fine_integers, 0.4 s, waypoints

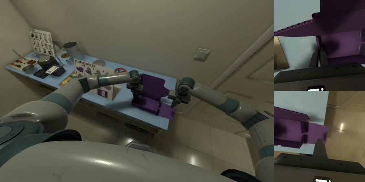R 498 -190 114, 0 -1 -100, -18 -98 1, 0. L 566 122 57, 2 -1 -100, -18 -98 1, 9. Base. Head 12 54. Camera 126 14 764, 57 12 -81, 21 -98 0
49757,-19023,11430,31168,-2845,-20,0,56584,12209,5713,31197,-2883,277,867,0,0,0,2088,9413

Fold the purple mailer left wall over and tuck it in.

49190,-25540,5140,31140,-2838,11,43,56652,12439,5149,31264,-2837,258,457,5,-13,0,2063,9401
